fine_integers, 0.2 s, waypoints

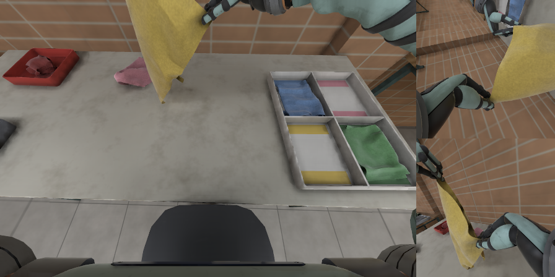R 535 3 315, -12 84 -52, 99 13 0, 0, tips 13 33 106, 18 39 105, 6 41 107. L 590 145 459, 74 36 -57, -44 90 -1, 0, tips 12 -35 106, 18 -44 106, 3 -35 103. Base. Head 0 49. Camera 192 0 449, 46 0 -89, 0 -100 0
53453,264,31460,-14751,-16850,-8224,0,1272,3289,10581,1842,3948,10466,610,4052,10667,58951,14473,45891,-4976,21263,2526,0,1164,-3491,10566,1847,-4417,10614,317,-3500,10341,0,0,0,3,8493

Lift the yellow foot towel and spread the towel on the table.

53989,-314,32432,-14960,-17467,-7820,0,1537,5723,9615,1566,2619,9881,387,3130,10159,58990,14789,45726,-6358,21955,2665,0,1517,-5913,9530,1527,-2548,9798,439,-3210,10171,-4,21,1,-2,8494
